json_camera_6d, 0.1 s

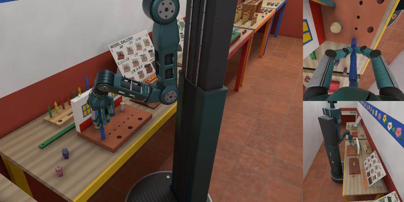R -220 92 1086, -3 85 52, 61 43 -67, 9, tips 0 -12 152, 11 6 152, -12 7 153. Base. Camera 774, 0 -85 -53
{"arm": {"position": [-0.220, 0.092, 1.086], "rotation": [0.794, -0.296, 0.531, 0.607, 0.428, -0.669], "gripper": 0.009, "thumb": [0.000, -0.012, 0.152], "index": [0.011, 0.006, 0.152], "middle": [-0.012, 0.007, 0.153]}, "base": [0.000, 0.000, 0.000]}

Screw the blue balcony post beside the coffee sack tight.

{"arm": {"position": [-0.220, 0.092, 1.086], "rotation": [0.794, -0.297, 0.531, 0.607, 0.428, -0.669], "gripper": 0.012, "thumb": [0.000, -0.014, 0.152], "index": [0.012, 0.007, 0.152], "middle": [-0.013, 0.008, 0.153]}, "base": [0.000, 0.000, 0.000]}
